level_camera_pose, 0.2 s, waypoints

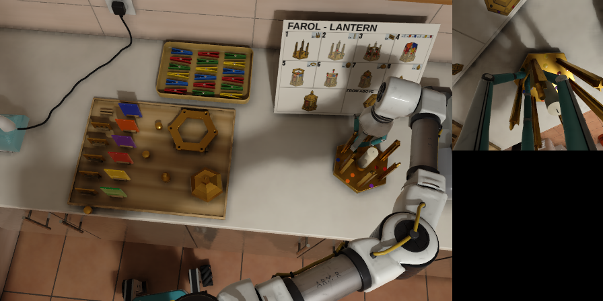R 382 1088 441, 0 100 0, 28 0 -96, 2, tips 0 -11 199, 6 3 199, -4 2 200. Base. Camera 2041, 0 93 36, 100 0 0
R595772360500600500528500404002t500500500i500500500m500500500 B500500500

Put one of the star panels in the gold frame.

R595772360500600500528500404004t500498500i501500500m498501500
